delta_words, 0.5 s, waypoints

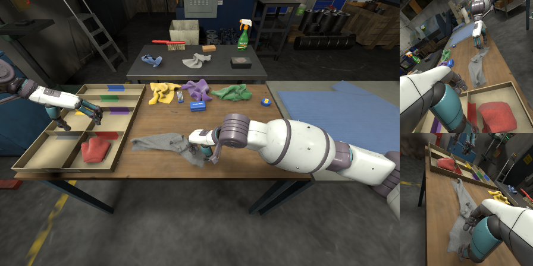R 0 558 344, 0 100 0, -77 0 64, 37, tips 21 29 153, 30 87 155, 6 87 155. L -478 447 420, 0 100 -1, -94 0 -34, 92, tips 21 -2 153, 30 -114 155, 6 -114 154. Base. Head 0 50. Camera 1409, 0 77 64, 100 0 0

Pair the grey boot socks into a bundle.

R right 3 down 28 near 1 tipaway 0t500500500i500499500m500500500 L right 0 open 1t500500500m500501500 B500500500 E499500
